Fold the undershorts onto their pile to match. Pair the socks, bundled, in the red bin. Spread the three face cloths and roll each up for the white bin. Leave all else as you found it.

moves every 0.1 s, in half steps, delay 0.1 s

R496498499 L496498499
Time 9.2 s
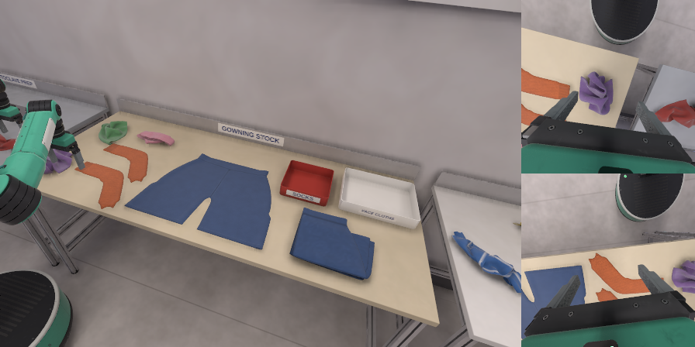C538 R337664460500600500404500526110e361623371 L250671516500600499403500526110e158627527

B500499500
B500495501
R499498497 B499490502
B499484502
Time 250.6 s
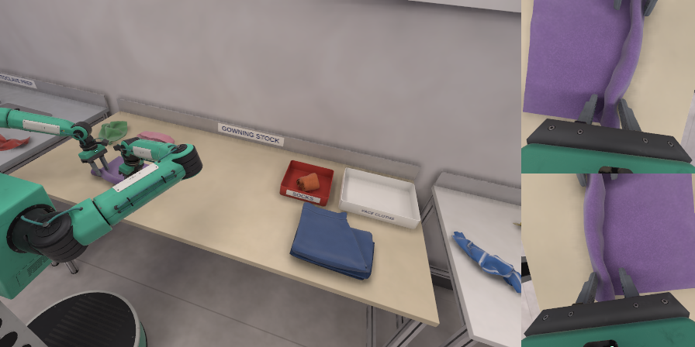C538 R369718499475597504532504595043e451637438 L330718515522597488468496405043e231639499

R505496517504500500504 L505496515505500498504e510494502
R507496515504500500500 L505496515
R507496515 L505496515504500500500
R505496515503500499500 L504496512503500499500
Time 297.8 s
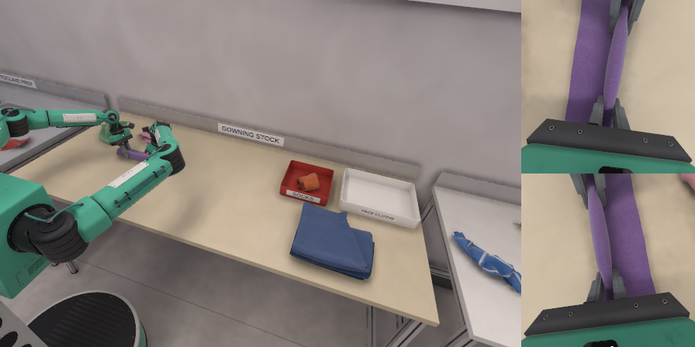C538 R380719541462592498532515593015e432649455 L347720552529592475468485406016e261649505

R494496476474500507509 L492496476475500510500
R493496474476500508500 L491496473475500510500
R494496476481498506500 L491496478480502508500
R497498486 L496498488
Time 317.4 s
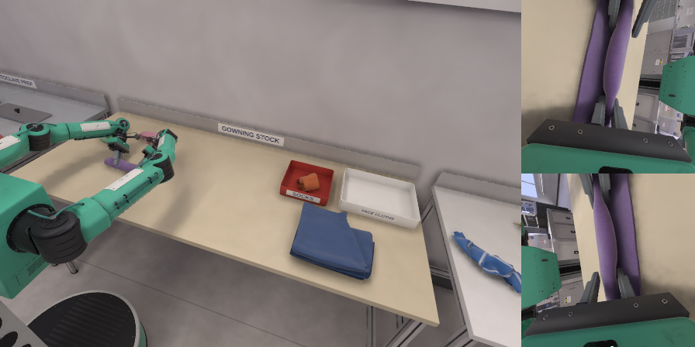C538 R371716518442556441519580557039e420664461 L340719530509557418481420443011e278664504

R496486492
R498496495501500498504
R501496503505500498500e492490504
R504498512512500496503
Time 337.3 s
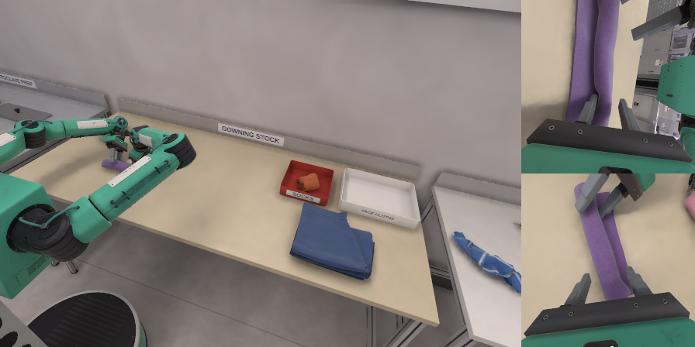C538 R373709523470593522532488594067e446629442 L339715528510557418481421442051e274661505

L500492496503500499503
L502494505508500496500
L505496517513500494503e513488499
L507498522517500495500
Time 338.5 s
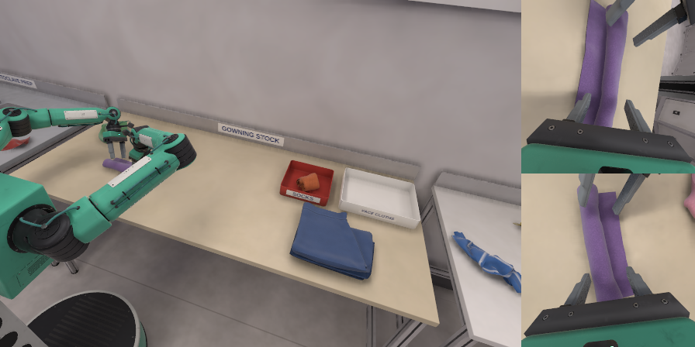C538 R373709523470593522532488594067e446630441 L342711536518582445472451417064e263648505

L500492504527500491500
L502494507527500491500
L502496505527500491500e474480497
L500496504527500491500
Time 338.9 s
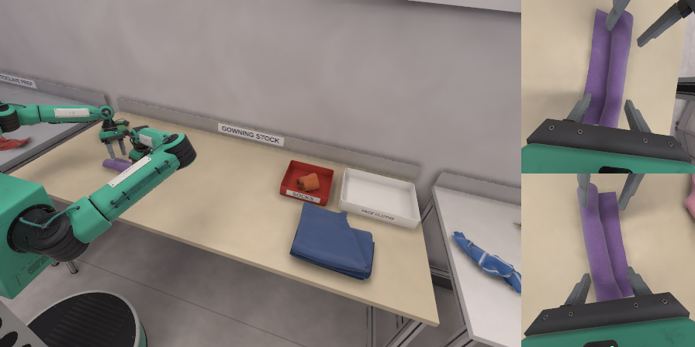C538 R373709523470593522532488594067e446630441 L342710537524590463469470409064e254643505

L500494504527500491500
L502496505527500491500
L502494505528500489500
L502496505527500491500
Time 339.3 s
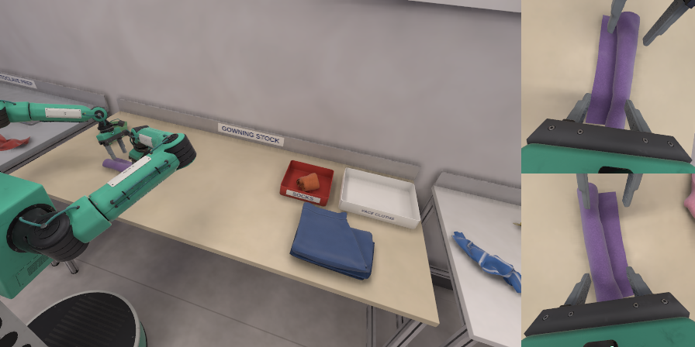C538 R373709523470593522532488594067e446630442 L343709539530593481468491406064e247638503

L499498502527500491503
L492500480522500493500e470480489
Re497500501 L487504461515500495500
L490502469508500496500
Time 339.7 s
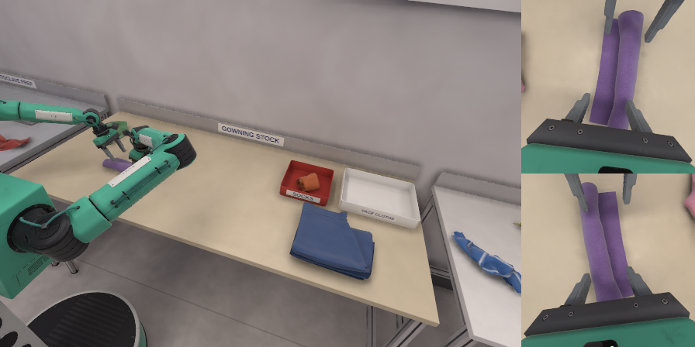C538 R373709523470593522532488594067e446630442 L342709537536593497468510406067e240635501

L495500485
hold
hold
hold
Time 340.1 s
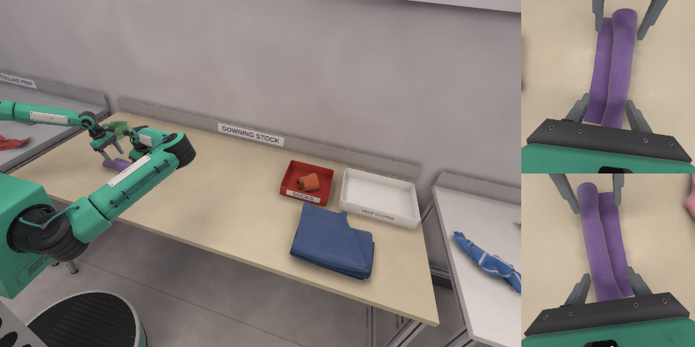C538 R373709523470593522532488594067e445629442 L341710534537593499468512406067e237633500

hold
R496500488512502496497 L497502486514498497497
R493504478524502492500 L492506476529498491493
R493506474529500490500 L490504471534500489500
R493506478529500490496 L490504475532500488497
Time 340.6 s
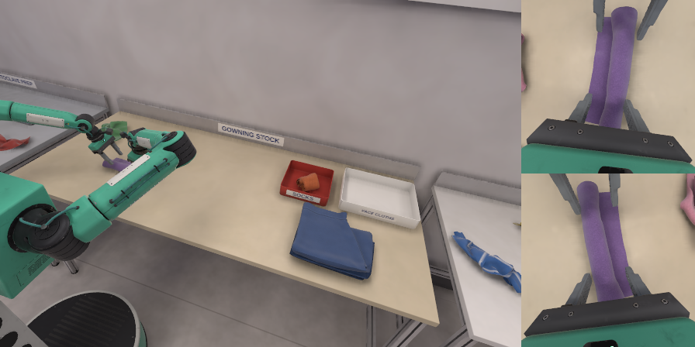C538 R372710521474591533532476592064e446624439 L340711531541591511469525408060e232629498

R495508485529500490500e498484495 L495508483531500490500
R496510492527500491500e510512497 L499510491529500490500
R501512496517500495500 L500512496517500494500
R501514498 L499516497507500498500
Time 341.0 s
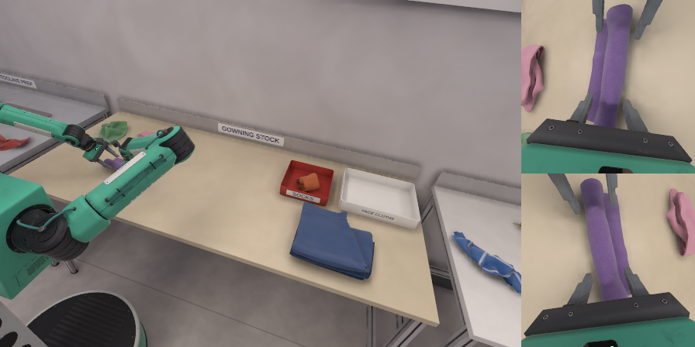C538 R371712518480585549529458586060e446622438 L339712528547584529471545415057e229628496

R500518500 L501516498
R500520500500500500497 L501518498500500500497
R501516498 L502516501e509508505
R501512498500500500491 L502512501500500500492e507504505
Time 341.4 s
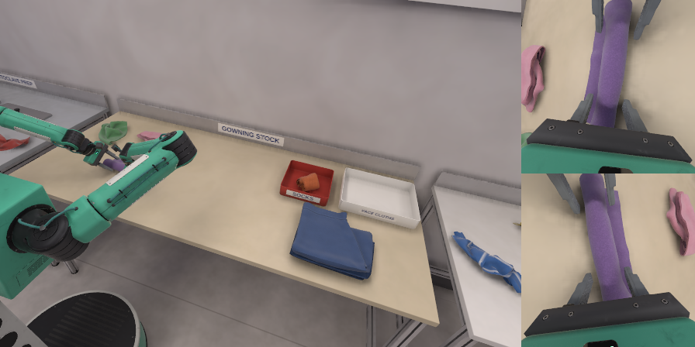C538 R371716518480584551529455585058e447626439 L339716528547582531472548417054e229631497

R500508500 L502508501e507504505
R499506502498500499492 L500506500500500500493
R501504503497500501500 L499504502
R501502503497500501490 L501502503498500499490
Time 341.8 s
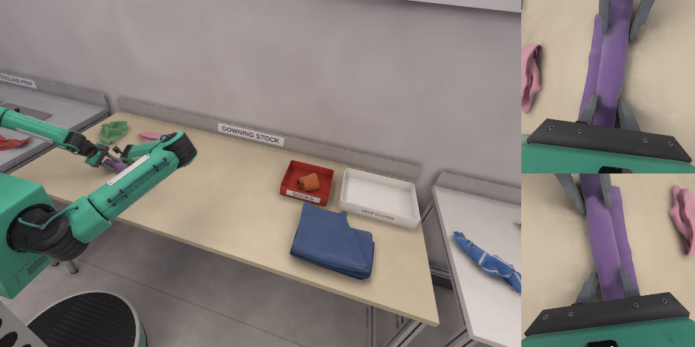C538 R371718519480584550529456585042e446627440 L339719529548582531472548417039e231632498

R502500501500500500500 L501500503
R502500501503500499490 L502500501500500500492
R502500501503500499500 L500500500
R502500501503500499495 L500500500499500502495
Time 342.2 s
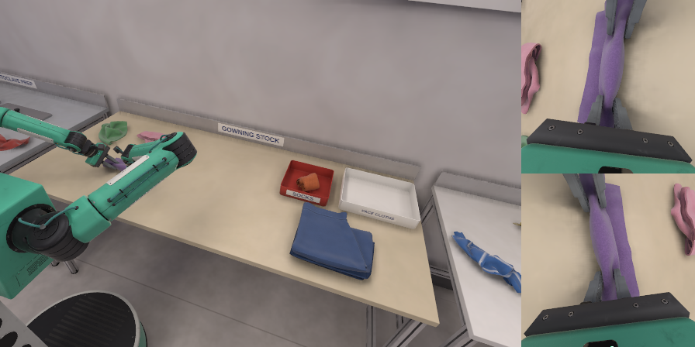C538 R372718520480584550529456585022e446627440 L339719529548582530472547416021e231632498

R500500500503500499500 L500500500500500500500
R500500500503500499494 L500500500502500501494
R501498498503500499500
R499498497504500500496 L501500498500500500496
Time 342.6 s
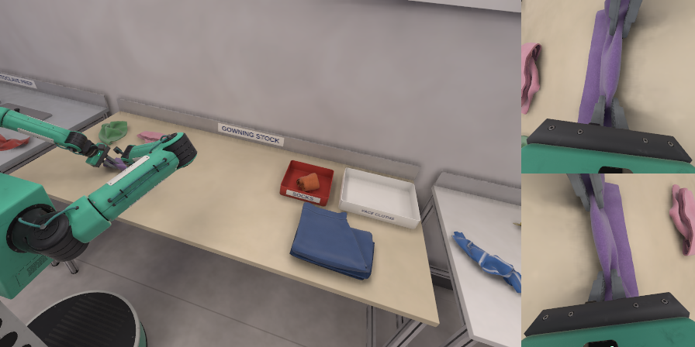C538 R372719520480583552529454584012e446628440 L339719530548583531472547416012e231632498

L501500498501500498500
R501500498503500499500
hold
R501500498500500500497 L499500497500500500497
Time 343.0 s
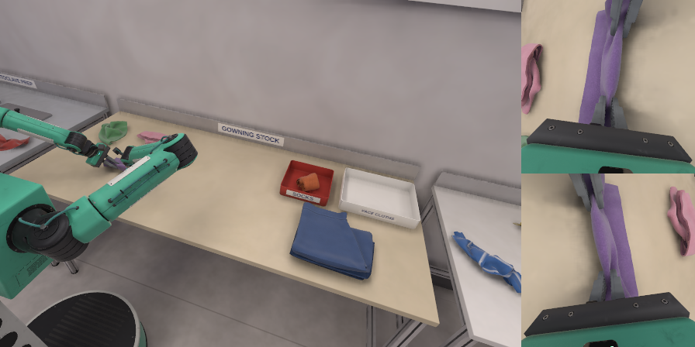C538 R372719520481582554528452583010e447629440 L339719530548582531472548417011e231632498

R501498498500500500505
hold
hold
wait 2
R498494493490500503500 L498496495490500505500
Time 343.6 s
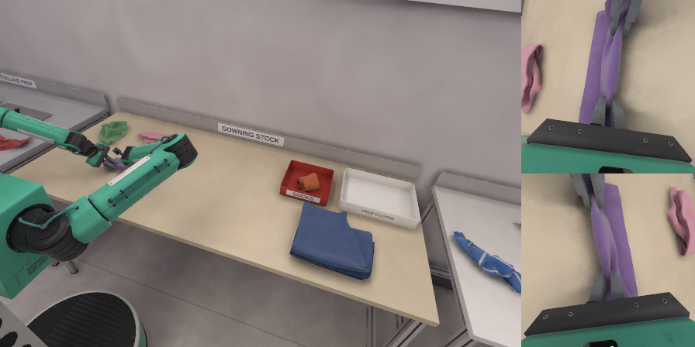C538 R372719520481582554528452583010e447629440 L339719530548582531472548417010e231633498

R496490488480500508504 L497492490479500509497
R496488488476500508500 L499488491475500510500
R496488488474500507500 L499490491473500509500
R498488489474500507500 L497488490473500509500
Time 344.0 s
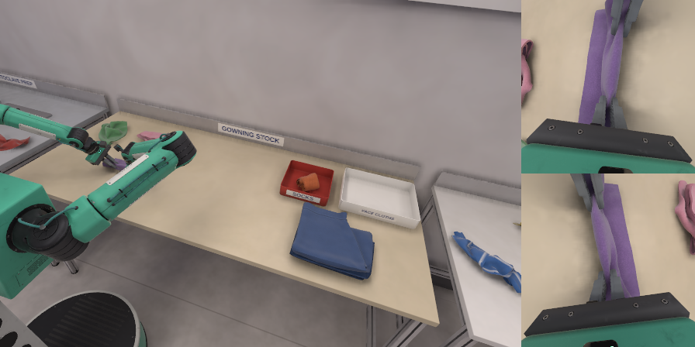C538 R371717518477587544530463588009e446626440 L339718529544587521470537412009e233630498

R498490489473500509500 L497490490473500509500
R497492490471500510500e499522508 L497492490471500509500
R498492493471500510500 L496494492471500510500e522518510
R498492493469500510500 L498492493468500512500
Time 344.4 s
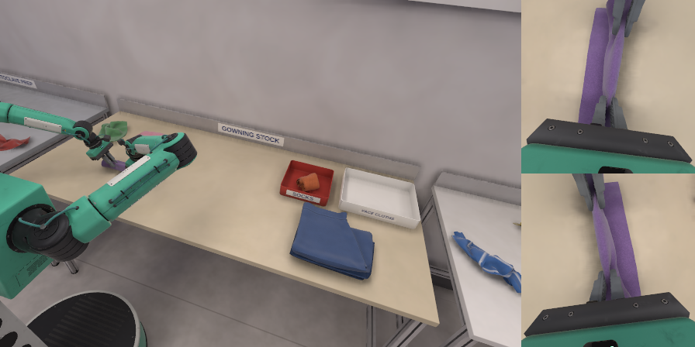C538 R371716517472592526532484593009e446628440 L339716527538592503469516406009e234632499

R498492493468500512500 L500492494468500512500
R498492495468500512500 L498492495468500512500
R500492496468500512500 L498492495468502512500
R500494496469498510500 L498494495468502512500
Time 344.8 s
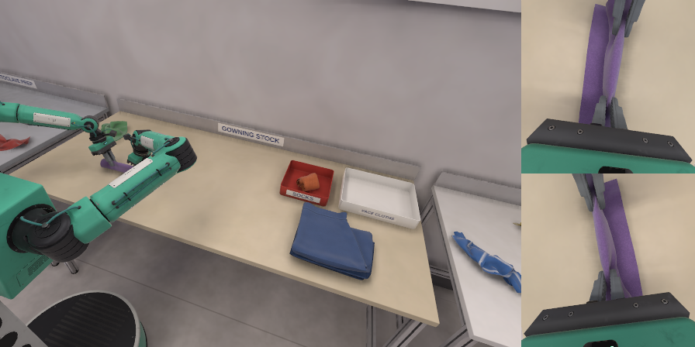C538 R370714516464593504532508594009e445634443 L338715527531593482469492405009e239635501

R500496496469498510500 L500494496469500510500
R499496497471500510500 L499496497471500510500
R501498498473500509500 L500496500473500509500
R501498498474500507500 L501498498473500509500
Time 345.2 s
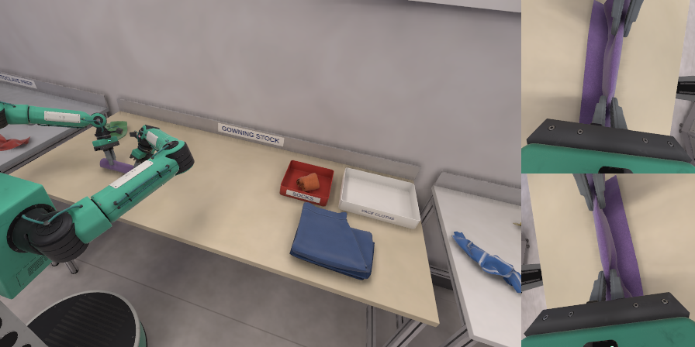C538 R370713515457588483530532590009e442641448 L338714526524589460470468410009e247640503

R502500501474500507500 L500500500473500509500e548522507
R502500501474500507500 L499502502475500510500
R502502501475500510500 L501500503476500508500
R501500503475500510500 L499500502476500508500
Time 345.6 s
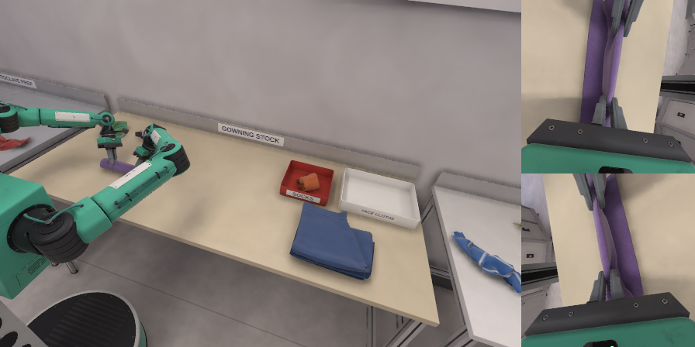C538 R370714516452581467528550582009e437647452 L339714527518581444473450418009e255644505

R501502503474500507500 L501500503475500510500
R501502503476500506500 L501502503476502508500
R503504503481500506500 L500504504478502507500
R504504506481500506500 L500504504480500508500
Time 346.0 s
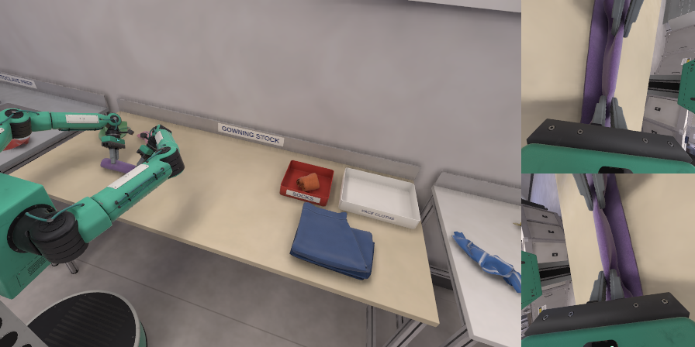C538 R371714517447570453524566571009e430653456 L339715528514570430476434429009e264651505

R502504505481498506500 L502504505482500508500
R502506505481498506500 L502508507483500506500
R504508508483500506500 L502508507483500506500
R503504503488500504500 L501504503488500504500
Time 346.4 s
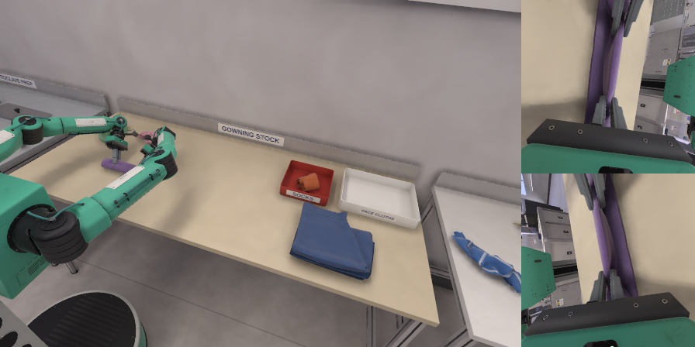C538 R371715519444561444521576561009e422660460 L340716530511561421479424438009e274658505

hold
hold
R500498496
hold
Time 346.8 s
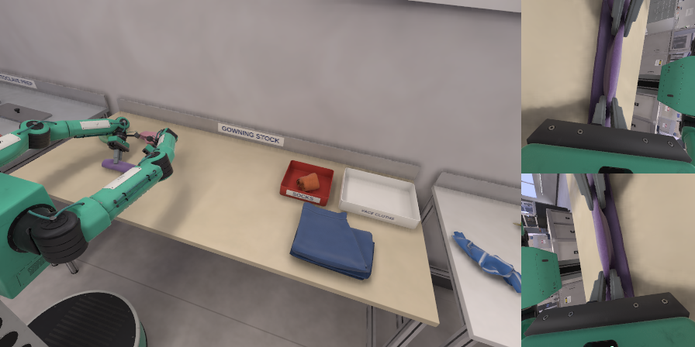C538 R372716520443557441519580557009e417663462 L340717531510557418480421442009e279661504

R500498496500500500513
R498490489
R496482482500500500526
R494478483e510482497
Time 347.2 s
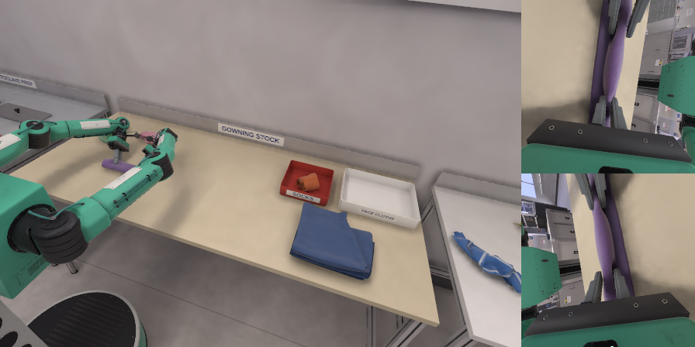C538 R372716519443557441519580557022e419662461 L340717531510557418480421442009e279661504

R496480488500500500518
R496484492
R500490496502500501503
R504492508507500498500
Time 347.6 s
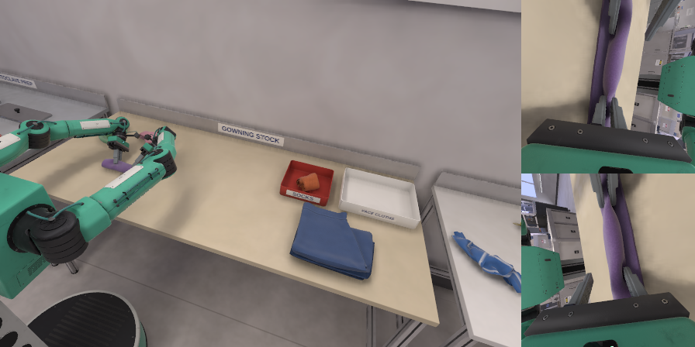C538 R371712517443557441519580557058e422658460 L340717531510557418480421442009e279661504

R507496515515500495503
R508498520517500494500
R508496520519500494500
R505494517522500493500
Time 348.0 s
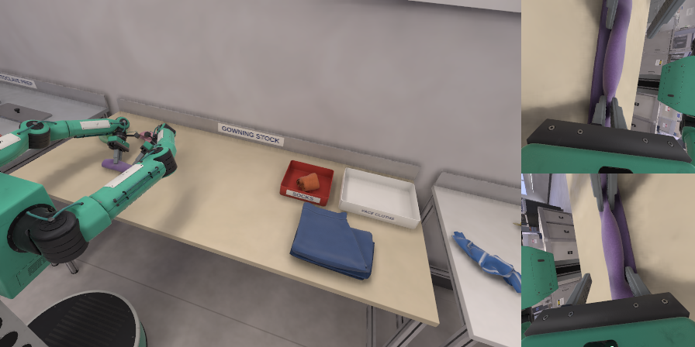C538 R372711520444563446521574564064e422656460 L340717531510557418480421442009e279661504

R502492511527502491500
R504486508528502489500
R504484506527500491500
R502484505527500491500
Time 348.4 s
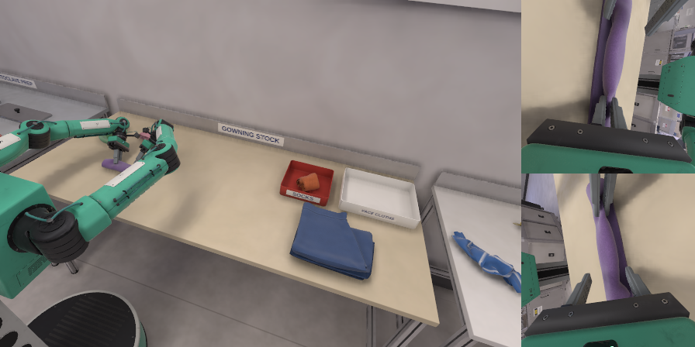C538 R373710523449575458526560576064e427650458 L340717531510557418480421442009e279661504

R500488504529500491500
R500490504529500491500
R502492505531500490500
R502494505532500488500
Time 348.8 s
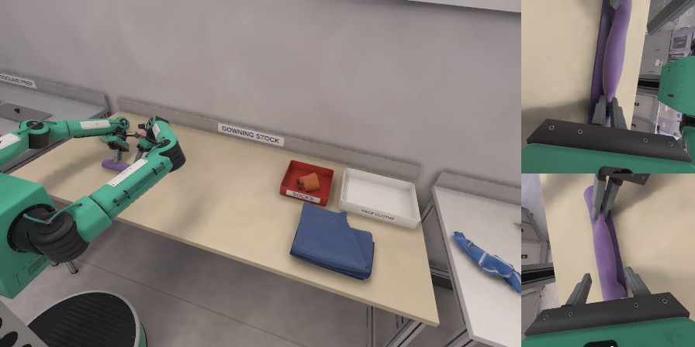C538 R373708525454585475529541586064e434643453 L340717531510557418480421442009e279661504

R500494504531500490500e520468480
R500496504531500490500
R502496505532500488500
R502496505532502488500
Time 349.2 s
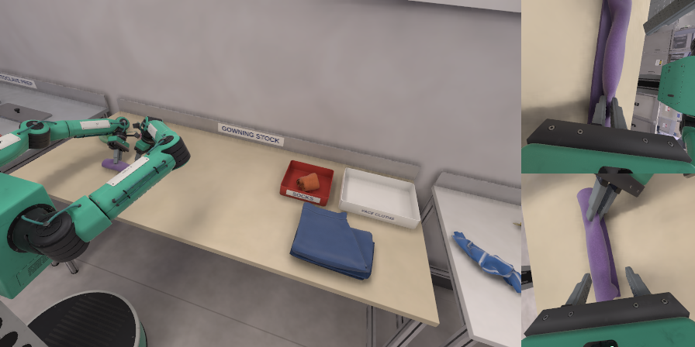C538 R374707527462593498531514594064e440634447 L340717531510557418480421442009e279661504

R501496498531502490500
R489502466527500491500
R480506439524500494500
R484504451514500497500
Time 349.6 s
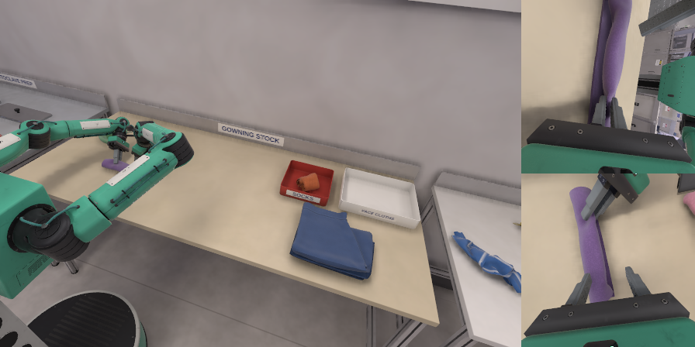C538 R374707525469593517532494594064e443629443 L340717531510557418481421442009e279661504

R493500478
hold
hold
R498498499
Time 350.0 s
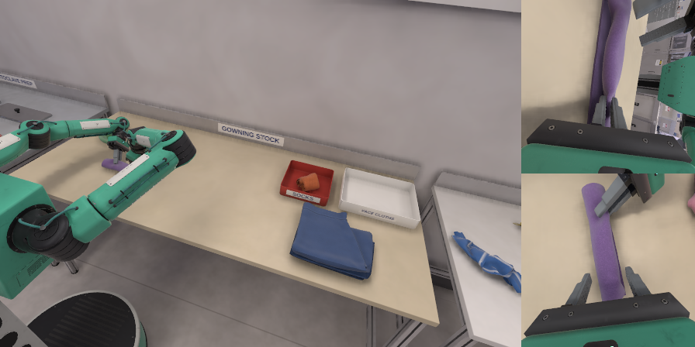C538 R372708519470593523532487594064e446625440 L340717531510557418481421442009e279661504

hold
R498510499505500498507 L497496497
R500530500513500494500
R500538500513500494500e493504508
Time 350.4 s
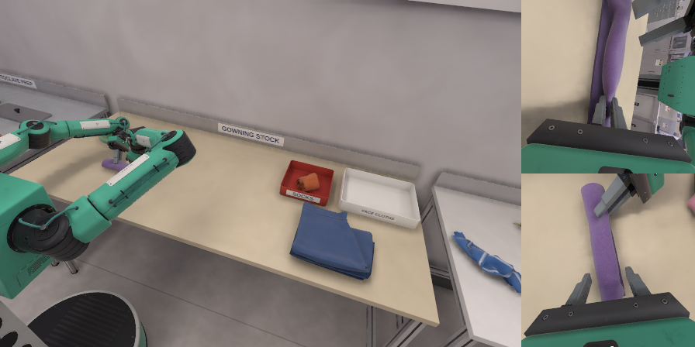C538 R371709519471593524532486594070e446626440 L340717531510557418481421442009e279661504

R501532498507500498500e492506510
R501526498
R499522497
R498518499500500500497
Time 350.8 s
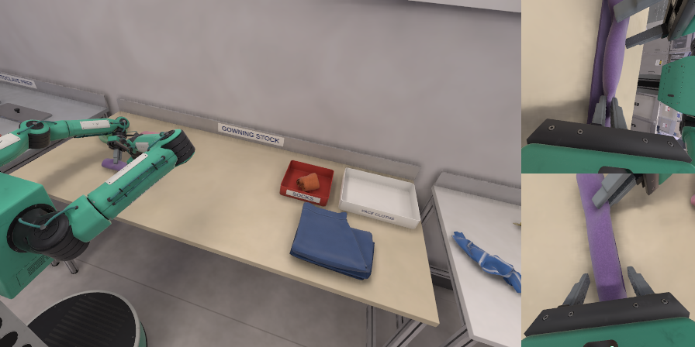C538 R372716519472592529532480593071e444626441 L340717531510557418480421442009e279661504

R498510499
R499506497500500500487
R499504497
hold
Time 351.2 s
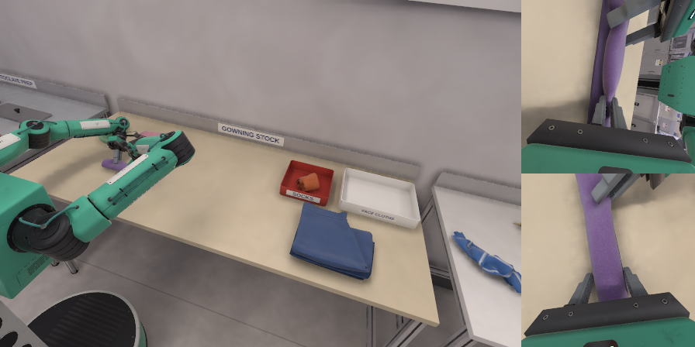C538 R372719519472592529532480593055e444628442 L340717531510557418480421442009e279661504

hold
R499498497500500500490
R499498497500500500490
R501496498
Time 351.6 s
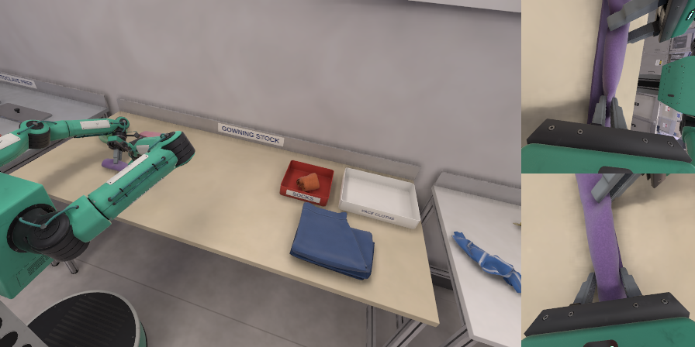C538 R372720519472592529531480593045e444628442 L340717531510557418480421442009e279661504

hold
R499498497501500498493
R499496497
R499494497500500500491
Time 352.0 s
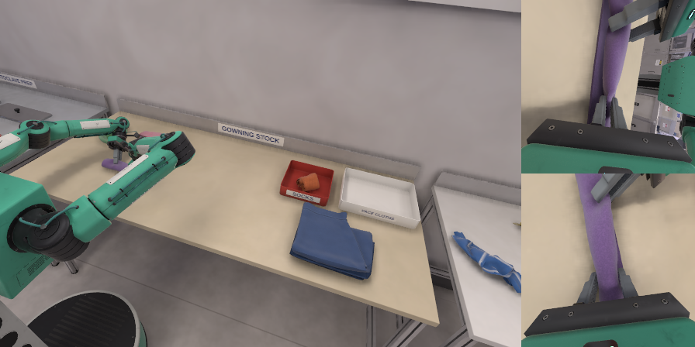C538 R372720519473592529531480593038e444628442 L340717531510557418481421442009e279661504

hold
R499494497500500500492
R498494499
hold
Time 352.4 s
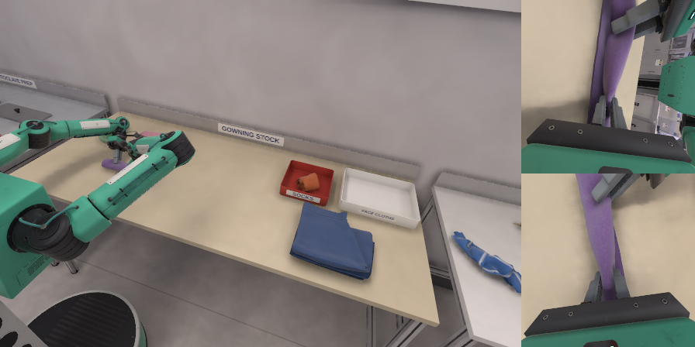C538 R372719519473592529531480593021e444627442 L340717531510557418481421442009e279661504

hold
R499498497500500500490
R499496497500500500490
R499496497500500500493
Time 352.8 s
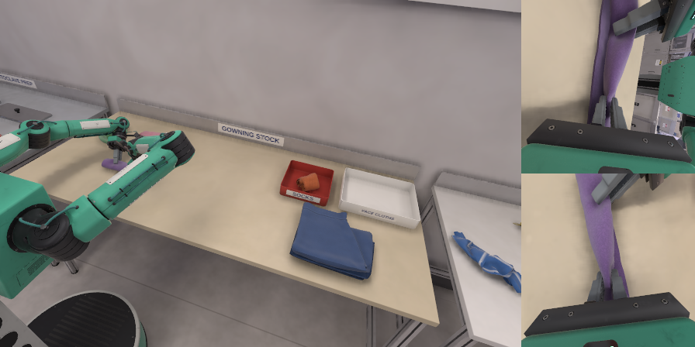C538 R372719519473592529531480593014e444627442 L340717531510557418480421442009e279661504

R501496498
hold
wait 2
R499498497502500501504
hold
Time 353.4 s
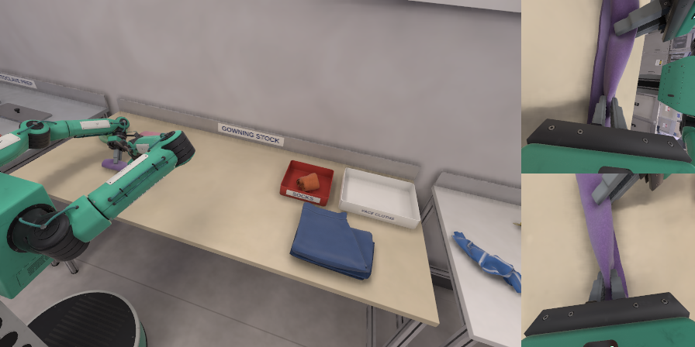C538 R372718519473592529531480593011e444627442 L340717531510557418480421442009e279661504

hold
hold
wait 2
L495490490500500500513
L494482483500500500531
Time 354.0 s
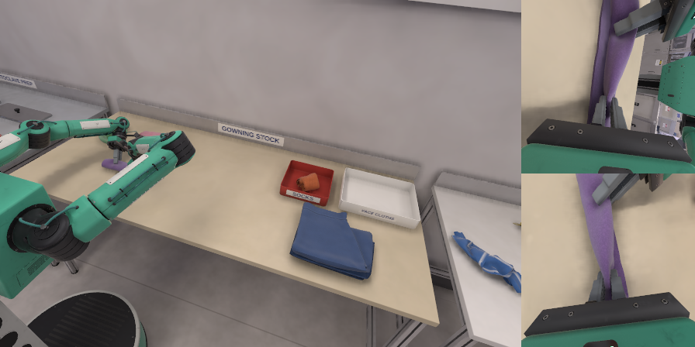C538 R372718519472591529531480593011e445627442 L340717531510557418480421442009e279661504

L494478483
L497480486500500500518
L496484492
L499488497
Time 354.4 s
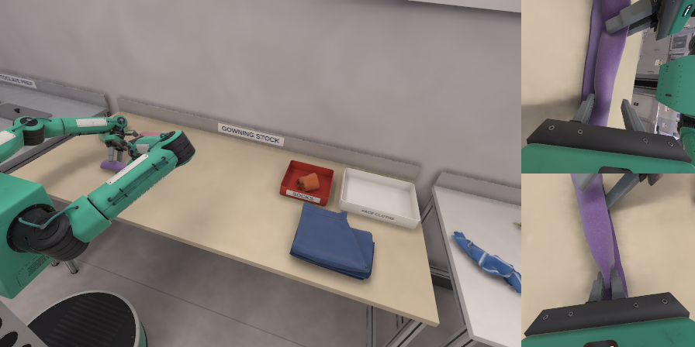C538 R372718519472592529531480593011e445627442 L339714528510557418481421442059e274657505

L502492507507500498503
L505496515515500495506
L508496520517500494500
L508498520517500494500
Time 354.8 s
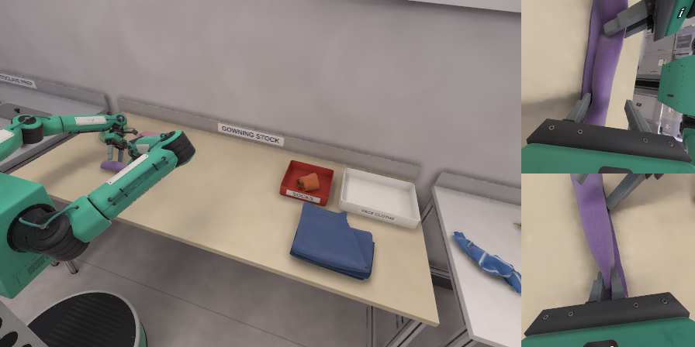C538 R372718519472592529531480593011e445627442 L339712530511561421479424438064e273655505

L507496515522500493500
L505490510527500491500
L502484507529500490500
L500484506529500491500e467460498
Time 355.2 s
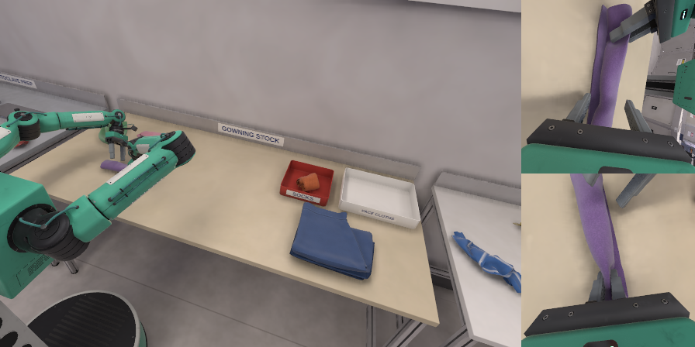C538 R372718519472591529531480593011e445627442 L341712534514572432475436427064e270651505

L502486507527500491500
L502488505527500491500
L502490505529500490500
L500492504532500488500
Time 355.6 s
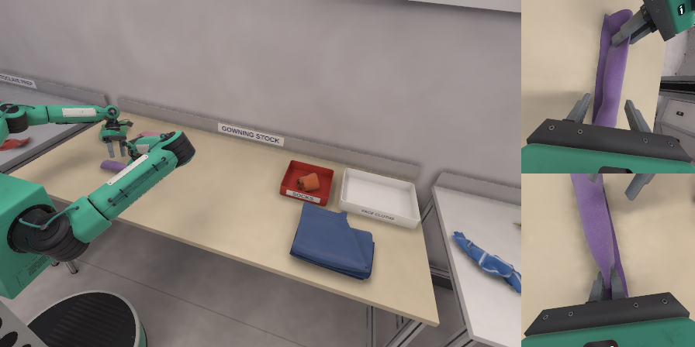C538 R372718519472592529531480593011e445627441 L342709536519583448471454416064e261643505

L500494504532498488500
L502496505531498490497
L502496505531500490497
L502494505532500488500e469478493
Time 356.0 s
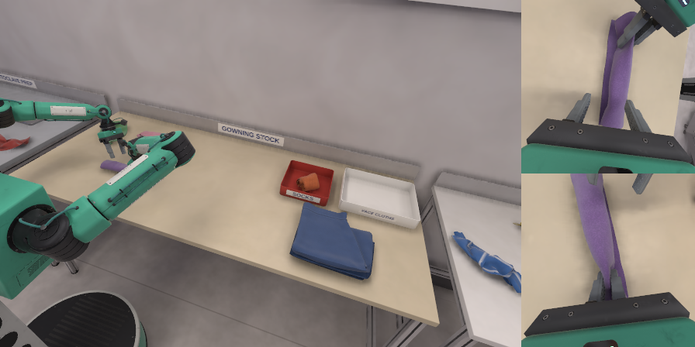C538 R372718519472592529531480593011e445627441 L342708537526591468469477408061e252637503

L500496504530500488500
L500498500529500490503
L490504469529500491500
L482506440524500492500
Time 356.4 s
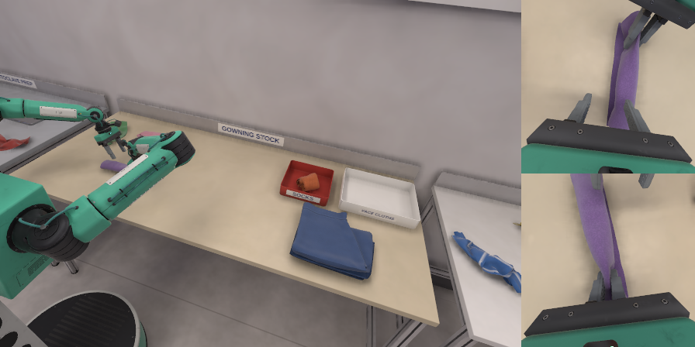C538 R372718519472592529531480593011e445627442 L342708538534594489468501405064e244632501

L483502449513500494500e467478486
Le491490495
L499500497500500500500
hold
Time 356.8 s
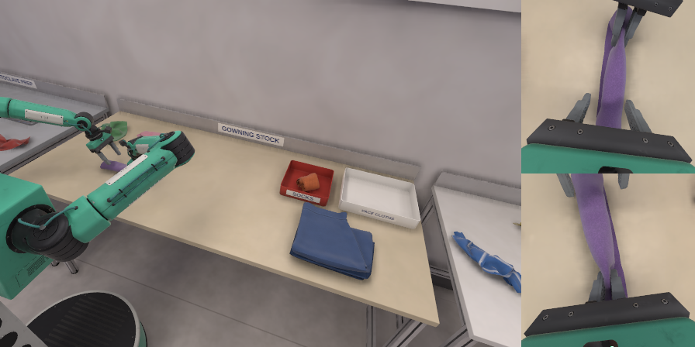C538 R371718519472592529531480593011e445627441 L340709530538593500468513406064e236627498

hold
hold
L501496498
hold
